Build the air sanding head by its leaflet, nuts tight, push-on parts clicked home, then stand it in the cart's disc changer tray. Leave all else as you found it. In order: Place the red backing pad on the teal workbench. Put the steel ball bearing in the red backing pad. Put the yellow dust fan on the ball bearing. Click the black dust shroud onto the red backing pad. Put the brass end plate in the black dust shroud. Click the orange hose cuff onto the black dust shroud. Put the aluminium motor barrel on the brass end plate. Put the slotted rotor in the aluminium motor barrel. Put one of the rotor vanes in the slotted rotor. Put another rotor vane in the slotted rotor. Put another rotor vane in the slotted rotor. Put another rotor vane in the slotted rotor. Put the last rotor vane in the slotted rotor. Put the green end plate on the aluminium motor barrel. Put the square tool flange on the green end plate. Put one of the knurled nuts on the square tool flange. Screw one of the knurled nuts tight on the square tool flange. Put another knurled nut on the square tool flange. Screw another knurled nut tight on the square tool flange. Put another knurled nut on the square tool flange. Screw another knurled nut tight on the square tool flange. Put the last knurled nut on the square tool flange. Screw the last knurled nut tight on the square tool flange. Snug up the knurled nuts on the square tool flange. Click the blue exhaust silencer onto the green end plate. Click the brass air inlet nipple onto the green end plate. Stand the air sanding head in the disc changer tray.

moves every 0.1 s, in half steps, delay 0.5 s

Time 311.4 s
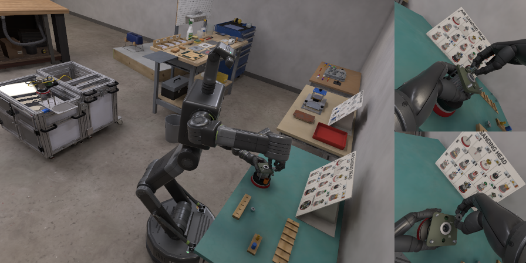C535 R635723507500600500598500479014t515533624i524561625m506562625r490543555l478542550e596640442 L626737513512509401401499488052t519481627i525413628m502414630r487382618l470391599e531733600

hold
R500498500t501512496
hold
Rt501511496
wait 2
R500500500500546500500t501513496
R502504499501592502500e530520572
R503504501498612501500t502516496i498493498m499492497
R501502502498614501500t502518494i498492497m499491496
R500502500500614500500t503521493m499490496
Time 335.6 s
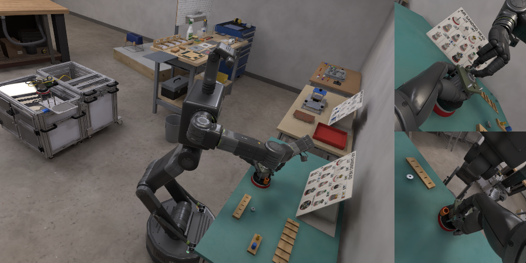C535 R636725506500600499403500525014t515532624i524561625m506561624r490543556l478542551e602666459 L626737513512509401401500488052t519480627i525412627m502414630r487382618l470391599e531733600

Rt500499500i500501500m500501500
Ri500502500m500502500
Rt500499499i500503500m500503500
Rt500499499i500503500m500503500
Rt500496499i500505500m500505500r500499502l500499502
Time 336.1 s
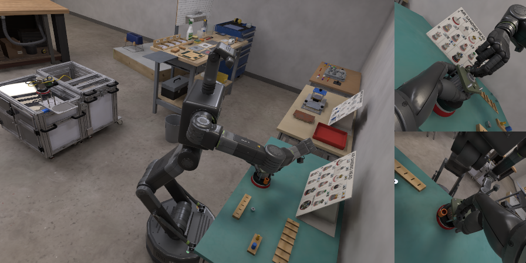C535 R636725506499600500408500539014t515532624i524561625m506561625r490543556l478542551e601667456 L626737513512509401401500488052t519480627i525412627m502414630r487382618l470391599e531733600

Rt500496500r500499504l501498503
Rr500497505l501498505
Rt500499501r500499506l500499503
Rm501501500
Rt500501500m501501501r500501503l500500502
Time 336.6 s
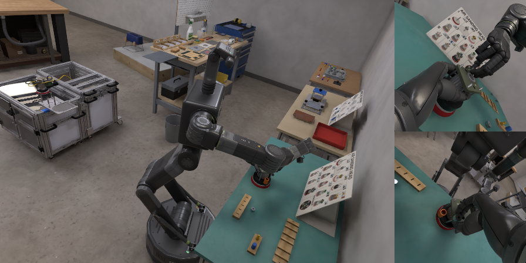C535 R636725507499600500407500538021t515528624i524564625m506564625r490543556l478542551e601667456 L626737513512509401401500488052t519480627i525412627m502414630r487382618l470391599e531733600

Rr500500502
Rr500500502
Rm500501500l500500502
R499492498
R499472498m500502500
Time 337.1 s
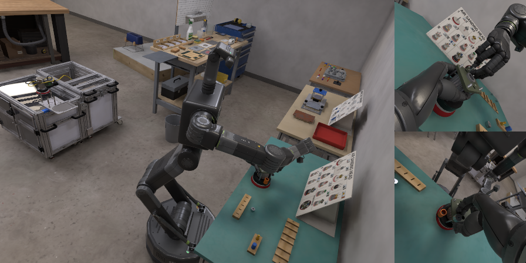C535 R636725507500600500407500538028t515525625i524568625m506567625r490540563l478539556e601667456 L626737513512509401401500488052t519480627i525412627m502414630r487382618l470391599e531734600

R496454491500494500500m500501500l501500501
R485450474500476500500
R471466454500456500500e496466473
R459502434500438500500e491468462
R451534422500426500500e489472459
R449548419500422500500e486466459
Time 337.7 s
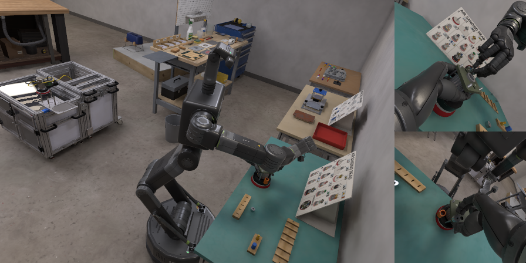C535 R636721506500600500407500537028t515526624i524568625m506569625r490541566l478539559e601665455 L626737513512509401401500488052t519480627i525412627m502414630r487382618l470391599e531734600

R450548420500422500500e486450466
R447548420499422503500e485460464 Le501500502
R447546420499422503500
R448548422498422501500
R451544422500424500500
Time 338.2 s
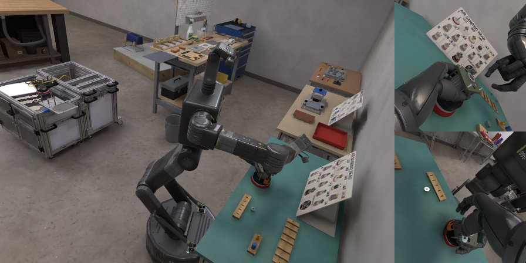C535 R627721491501600500401501488028t515526624i524568625m506569625r490541566l479539560e599658447 L626737513512509401401500488052t519480627i525412627m502414630r487382618l470391599e531734600

R452548427500426500500
R458546436500436500500e467510450
R469540456498454501500e477516467 Le499500498
R482530474498474501500
R495514489
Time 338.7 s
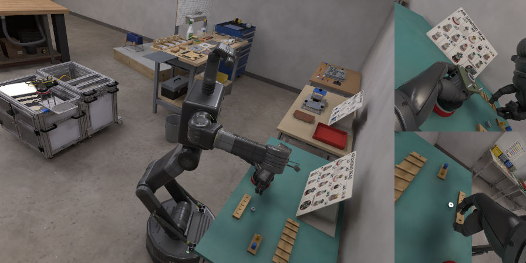C535 R613734470500600500434500425028t515526624i524568625m506569625r490541566l479539560e594650435 L626737513512509401401500488052t519480627i525412627m502414630r487382618l470391599e531734600

R499504498500498500500
hold
hold
hold
hold
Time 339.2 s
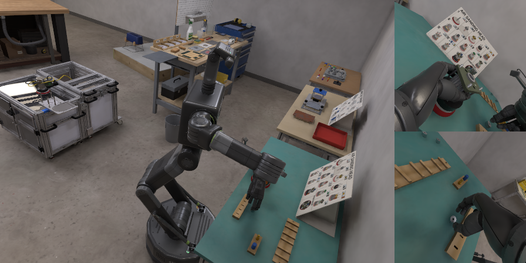C535 R605744457500600500472500404028t515526624i524568625m506569625r490541566l479539560e587653425 L626737513512509401401500488052t519480627i525412627m502414630r487382618l470391599e531733600

R501500502
hold
hold
hold
Rt500496500i500504500m500504500
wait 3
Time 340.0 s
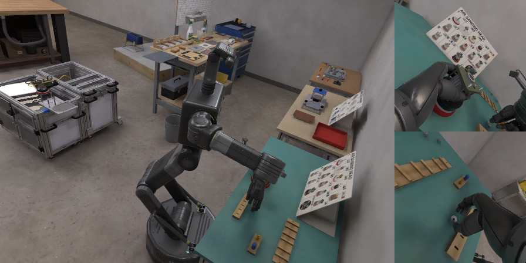C535 R605744458500600500472500404028t515526624i524568625m506569625r490541566l479539560e587653425 L626737513512509401401500488052t519480627i525412627m502414630r487382618l470391599e531733600

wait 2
R503516498499498498500
R505532497
R503534498
R500524500
R498514501
R500504500
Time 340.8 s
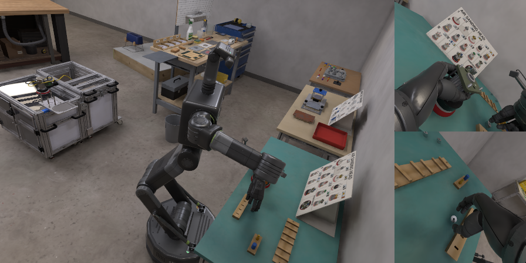C535 R605744458500600500472500404036t515522624i524572625m507573625r490541566l479539560e587653425 L626737513512509401401500488052t519480627i525412627m502414630r487382618l470391599e531733600

hold
hold
Rt500507500i500494500m500494500
Rt500512500i500488500m500489500
Rt500508500i500492500m500491500
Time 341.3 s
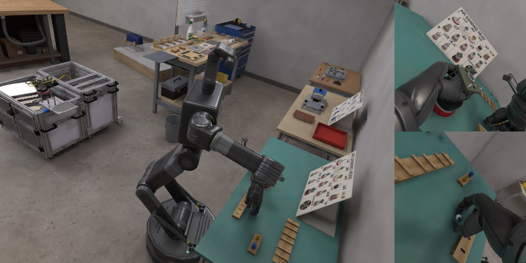C535 R606751457500600500473500404036t515522624i524572625m507573625r490541566l479539560e588658426 L626737513512509401401500488052t519480627i525412627m502414630r487382618l470391599e531733600

Rt501510498i499495499m500496499r500500499l500500499
Rt502522492i498490496m499491495r500500497l500500497
Rt502524491i498489496m499489495
Rt502521492r500500497l501500497
Rt501521492i498489496m500488495r500500497l501501498
Rl501501498
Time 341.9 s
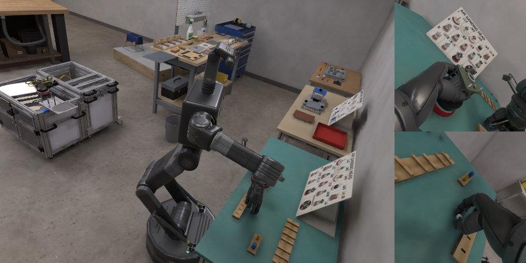C535 R606751457500600500472500404018t515530625i524563626m507564626r490541566l479539560e588658426 L626737513512509401401500488052t519480627i525412627m502414630r487382618l470391599e531733600

Rr500500497l500500498
hold
R500488500t502520492i498491497r500501497l500500498
R500470500
R503446508500492500500
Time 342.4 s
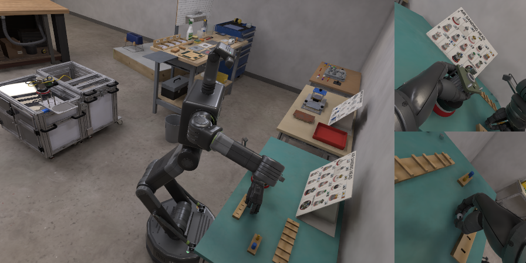C535 R606751457500600500472500404013t516535623i524561625m506564625r490540562l479540556e588658426 L626737513512509401401500488052t519480627i525412627m502414630r487382618l470391599e531733600

R505424521500476500500t501520492r499501498l500501499
R508422536500458500500
R510438549500440500500t501521492i499489496l500501499
R514454559500428500500t501522491m500487495r500501499l500501499
R513464561500424500500e516456533
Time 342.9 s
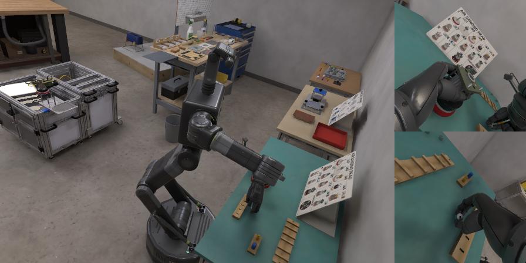C535 R606749457500600500472500404013t515534623i523561625m506564625r490541558l479540553e588656425 L626737513512509401401500488052t519480627i525412627m502414630r487382618l470391599e531734600

R513468561500424500500e512462531
R513470561500424500500e506466523
R516472565500424500500t502521492e505466521
R516472565500426500500
R516472565500424500500t502520493i497491497m499487495
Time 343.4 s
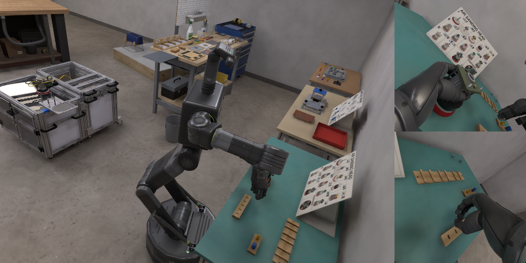C535 R608732467500600500515500401013t515535623i524560624m506564625r490542556l478542551e589644429 L626737513512509401401500488052t519480627i525412627m502414630r487382618l470391599e532733600

R513472561502424499500t502519493m499488495
R512470560502424499500
R512470560503426501500t501518493i499491497m500489495
R512470562501424502500e482466495
R513470561500426500500e483464497
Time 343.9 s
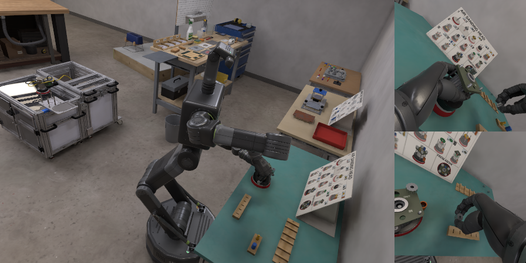C535 R612724484500600500575500434013t515535623i524560624m507564625r490543556l478542551e591634435 L626737513512509401401500488052t519480627i525412627m502414630r487382618l470391599e532733601

R515472560502424499500e484472499
R517476559503424501500e487474499
R517492556503428501500e498482511
R515512550503436501500e511494526
R512526538503454501500e519510524
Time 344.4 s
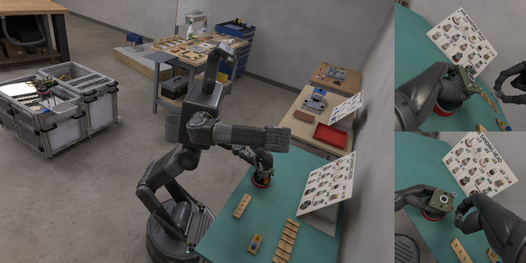C535 R615717501500600500600500498013t515534623i524560624m506564625r490543556l478542551e588626435 L626737513512509401401500488052t519480627i525412627m502414630r487382618l470391599e532733600

R506534520503478501500
R503530505
R500516500
hold
hold
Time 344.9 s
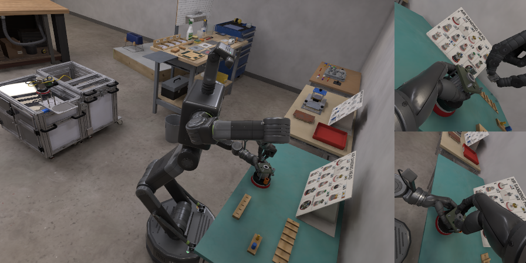C535 R618714516500600500579500561013t515534624i524560624m506563625r490543556l478542551e587620439 L626737513512509401401500488052t519480627i525412627m502414630r487382618l470391599e531734600

hold
hold
hold
R498504497
R495508496e502520489
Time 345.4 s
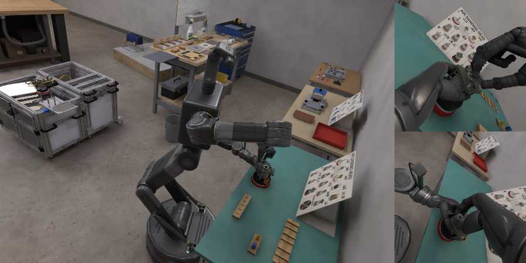C535 R619720519500600501573500568013t515534624i524560624m506563625r490543556l478542551e590625440 L626737513512509401401500488052t519480627i525412627m502414630r487382618l470391599e532733600

R496508498e503524486
R500506500e502522489
R500506500e502516492
R500508500e502512496
R500504500e502506499
Re501502497
hold
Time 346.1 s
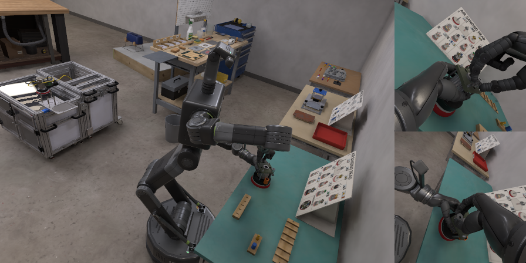C535 R619722519500600501573500568013t515534624i524560624m506563625r490543556l478542551e590628438 L626737513512509401401500488052t519480627i525412627m502414630r487382618l470391599e532733600

hold
hold
hold
hold
R500502500
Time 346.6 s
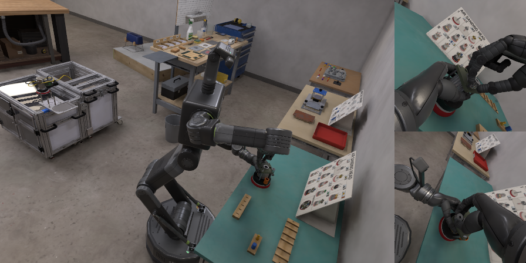C535 R619723519500600501573500568013t515534624i524560624m506563625r490543556l478542551e591631437 L626737513512509401401500488052t519480627i525412627m502414630r487382618l470391599e531733600

R500506500
hold
hold
R499500498
Rt502519493
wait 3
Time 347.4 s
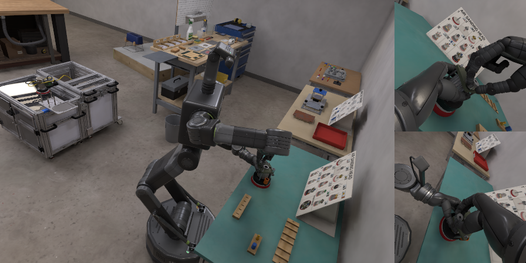C535 R619724519500600501573500568013t515534624i524560624m506563625r490543556l478542551e591632437 L626737513512509401401500488052t519480627i525412627m502414630r487382618l470391599e532733600

hold
R484502484498540501500
R471504472498582501500e511552495
R472506473498602501500i497489496m499486494e527552528 Le500500500
R484508484498606501500t502516493m499485495e540540565
R493508493498608501500t501509496i495483494m500485494
R494508492497608502500i496484495m500487495
R495508489498608504500t499508496m501489495
R494506487496608505500t497509496i495484495m500492496e521538573
R494506485496610505500t495509497i495485496m500495498e515526567
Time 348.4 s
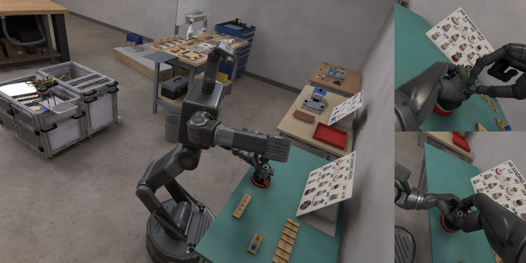C535 R615724516500600501596499528005t516546620i526565626m506566625r490543556l478542551e594639438 L625737512512509401401500488049t519480627i526414627m502417630r487382618l470391599e531733599

R494504487497610502500t499512495i495485496e509554552
R502498499500606500500t501504499i499494499m500498500e504570534
R502502499499606503500t499485505i501504502m501504503r500497510l501497509e502552530
R502500499498606501500e501518526
R502500499500606500500t499488504e500512514
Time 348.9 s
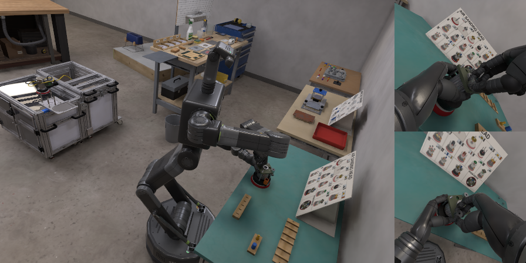C535 R616724517501600502578500437007t519541621i527567626m506558623r490543556l478542551e602650458 L625737512513509401401501487050t520480627i526414628m502416630r487382618l470391599e530733598

R503500501500606500500t501493502r500500503
R503500498500606500500
R504500495500606500500t505496502e496522476
R505502494500606500500t507495502e497486463
R507504493499606498500t510494502e496460452
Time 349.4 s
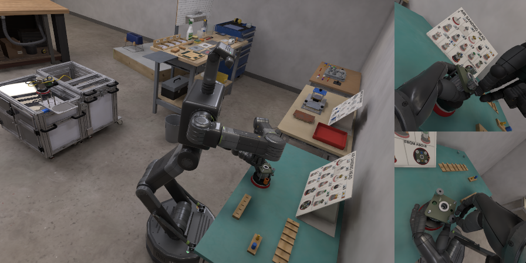C535 R615725515500600500490500400005t514539623i524559625m506559625r490540563l479539558e604661468 L626737513512509401401500488050t519479627i525413627m502416630r487382618l470391599e531733600

R510504490499608498500t513492502e491474438
R512504492502610499500t513488503e483506422
R507502495503604501500t506487503e476522419
R501500497503568501500t497499500 Le498498501
R499498498502526499500t494503499
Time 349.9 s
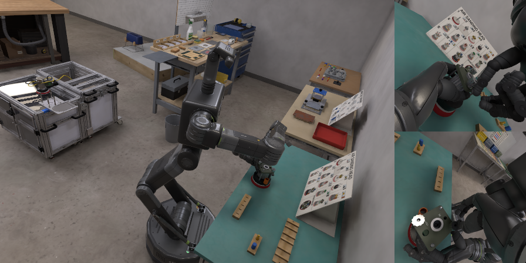C535 R614725516499600500413499451007t507538623i524560625m507560625r490540566l479539560e603664464 L626737513511509401401499489050t519479627i525412627m502416630r487382618l470391599e532733600

Rt495504499
Rt498503500
Rt499499500i500503500m500503500
Rt499494500i500507500m500507500
hold
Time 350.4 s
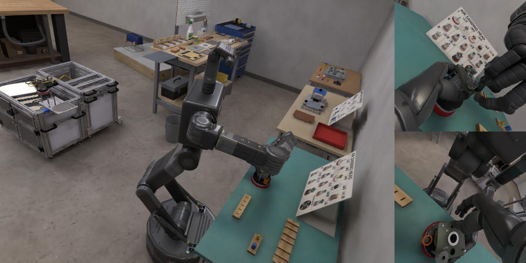C535 R615725514500600500407500536016t520529625i524560625m507560625r490540566l479539560e599663448 L626737513511509401401499488050t519479627i525412627m502416630r487382618l470391599e532733601

hold
hold
hold
R500500500500496500500
R500500500500458500500
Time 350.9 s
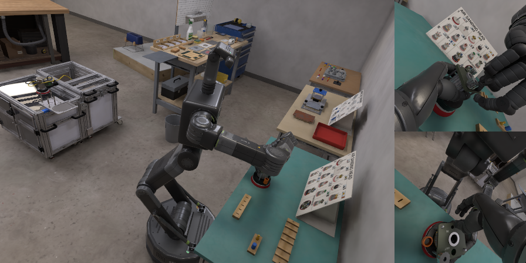C535 R615725515500600500407500537017t515531624i524563625m507563625r490540566l479539560e599663447 L626737513511509401401499489052t519480628i525412627m502414630r487382618l470391599e532733601

R499500498500414500500
R498498501500390500500
R498498501500386500500
R498498501500384500500e511498561
R496498505500384500500t495500500
R495500506500384500500t491500500
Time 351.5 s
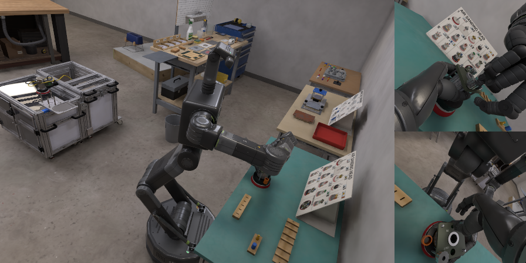C535 R615725515500600500404500526025t515527624i524567625m507567625r490540566l479539560e600663450 L626737513511509401401500489052t519480628i525412627m502414630r487382618l470391599e532733601

R493500507498382501500t489500500e503498525
R488502508498382501500e500506507
R486502507498380501500t484499500e499502491
R486502505498380501500t478500499e498492480
R485504503499380503500t479497500e496488466 Li498513500
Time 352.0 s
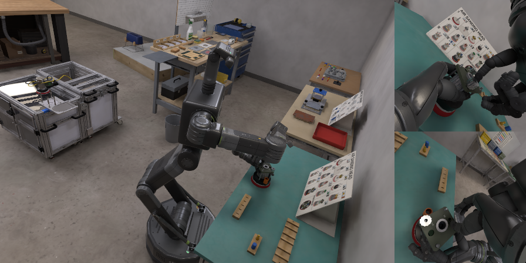C535 R616725514500600501426501432026t525526625i524567625m507567625r490540566l479539560e603661466 L626737513512509401401500488052t519480628i525413627m502414630r487382618l470391599e532733601

R482506503498378504500t473493501e494474453 Li498513500
R481508501498376504500t468489502 Li498514499
R484508499498378504500t465488502 Li499515499
R498500497500380500500t497498500 Lt499472495i500518500
R498498497500382500500t509501501
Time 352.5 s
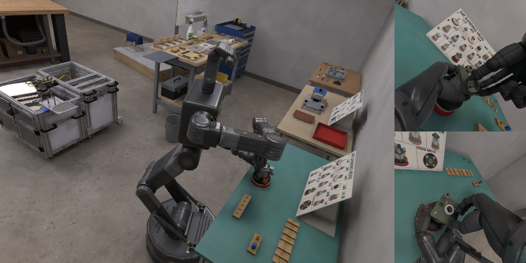C535 R617724515502600500521500402020t533532623i524567625m507567625r490540566l479539560e603659465 L625737513512509401401501488050t517482627i526417628m503417630r487382618l470391599e531733601

R497498499501384502500t510502501i500499500
R496498505503382501500e452454417
R495498506503384501500t502501500i501495499
R493500507501392502500 Lt501471495m500506499
R490500510502400503500i502494499m500501500 Lt502470495m500507499
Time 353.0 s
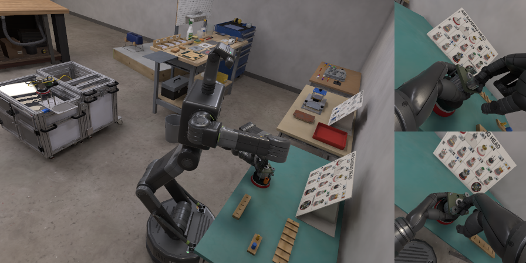C535 R615725515500600500596500472029t505524623i524568626m507567625r490540566l479539560e600649449 L626737513512509401401499488048t520479627i526415627m502417630r487382618l470391599e531734599

R486502512503418505500 Lt501470495m500508499
R486502515503454505500i504492499m500506502
R486502515502480503500i505491499m499508503
R486508507i504497500m500506502
Ri503504501m500501500
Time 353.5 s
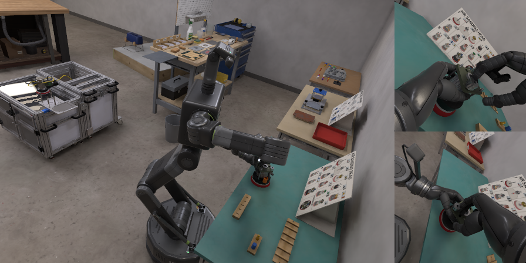C535 R616725513501600498575500566027t514526624i521570626m507565625r490540566l479539560e589635431 L626737514512509401401500488048t518481627i527416627m503419630r487382618l470391599e531733601

Ri503508502m501500500
Ri503510502
Ri503512502 Lt500469495
Rt500505500i501502502m501496500
Rt500506500i500501502m501495500 Lm501508499
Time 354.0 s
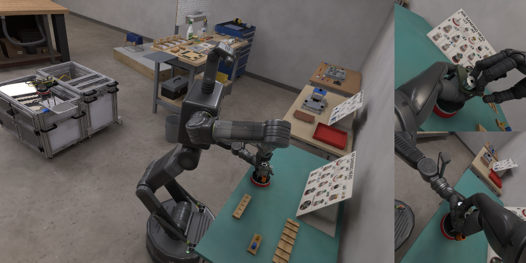C535 R615725514501600500546500589022t515526624i522558623m505568626r490540566l479539560e588623437 L626737514512509401401500488048t517482628i527417628m502421630r487382618l470391599e531733601

Rt500506500m501495500
Ri500502501m501495500
Rt501505499i499501500m501498499r500501499l500500499
Rt500501500i500504501m501497500r500501500l500500499
R493504507499512503500m501497500l501500500
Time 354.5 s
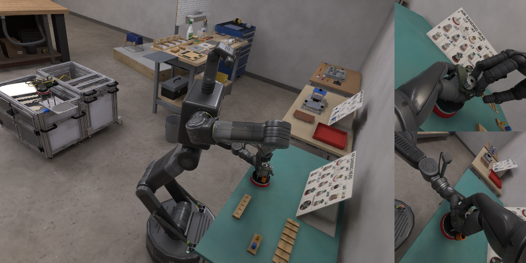C535 R615725514501600500546499589021t515527624i524560624m505567625r490540566l479539560e588624437 L626737513512509401401499488050t517483628i527417628m502419630r487382618l470391599e531733600

R491508508499544503500i501506501m501497500l500500501e502572457
R493510507499574503500i501507501m501496499
R496508505499594503500i501508502
R501506504499608503500i501510503m501498500e536576534
R503506505499614503500i501510503m501500501
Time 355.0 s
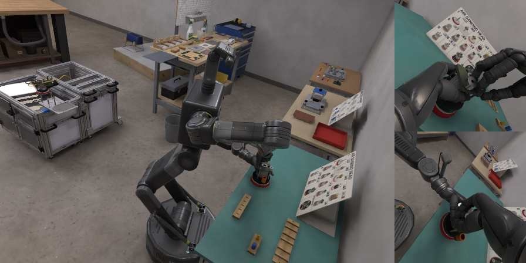C535 R615725514501600500546499589009t515535624i523556624m505562625r490540566l479539559e588624437 L626737513512509401401500488051t517484628i527417628m503418630r487382618l470391599e531733600

R506504505498618501500i501511503m501501501
R509504503497620499500i502513503m500502500
R511504502497620499500i502514503e540532606
R506502501498620501500e530526599
R504500499497620502500i502511502e521504590
